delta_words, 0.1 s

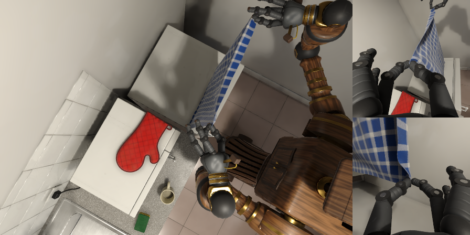R 288 735 417, -84 49 23, -47 -87 14, 0, tips 0 -9 145, 23 78 145, 0 7 147, -23 77 145. L 117 719 24, -8 26 96, 83 56 -8, 0, tips 0 4 144, 23 -77 145, 0 -6 148, -23 -78 145. Camera 1385, 0 100 8, 100 0 0

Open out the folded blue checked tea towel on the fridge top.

R right 12 up 1 near 10 cw 2 tipright 1 open 1t500532478i500500500m500454462r500501500 L right 35 near 18 tipaway 3 cw 2t500471480i500500500m500547460r500500500
